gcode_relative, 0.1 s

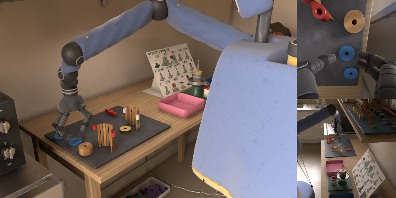R 640 372 60, 0 0 -100, -8 100 0, 60, tips 0 -42 168, 15 40 169, -15 41 169. Base. Camera -376 844 645, 70 -61 -37, -66 -75 0

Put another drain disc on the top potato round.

G91 G1 X-0.6 Y-0.3 Z-4.9 A-0.1 B0.1 C-0.5 S59.9
